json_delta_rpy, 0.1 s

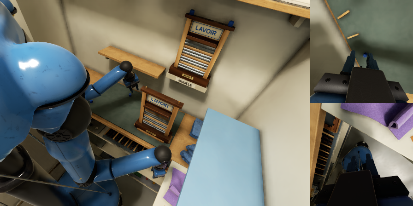R 320 -385 901, 0 0 -100, -58 -82 0, 26. L 590 93 1022, 35 1 -94, -90 30 -33, 34. Base. Camera 39 -481 1696, 59 40 -70, 67 -73 15

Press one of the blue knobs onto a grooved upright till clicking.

{"left": {"position": {"x": 3.6, "y": 12.3, "z": -14.6}, "rotation": {"roll": 3.9, "pitch": 0.7, "yaw": -0.7}}}
